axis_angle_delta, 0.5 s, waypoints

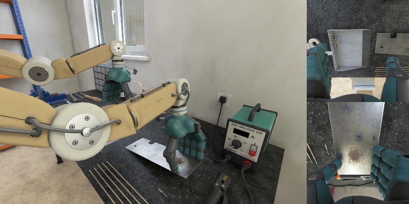R 676 -338 86, 2 -19 -98, 100 1 1, 83, tips 0 -59 180, 43 50 184, 14 50 184, -14 50 184, -43 50 184. L 674 69 213, 0 0 -100, 0 -100 0, 156, tips 0 97 180, 43 -93 183, 14 -93 183, -14 -93 183, -43 -93 183. Camera 275 -569 474, 67 66 -34, 70 -71 1

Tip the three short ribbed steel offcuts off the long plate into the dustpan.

right position: 0.1 -1.0 -5.1; rotation: 1.00 0.02 -0.01 10.3; gripper: 6.8; thumb: 0.0 2.2 -0.2; index: 0.0 -0.9 -0.1; middle: 0.0 -0.9 -0.1; ring: 0.0 -0.9 -0.1; little: 0.0 -0.9 -0.1
left position: 0.0 0.0 0.0; rotation: 0.58 0.80 -0.18 0.1
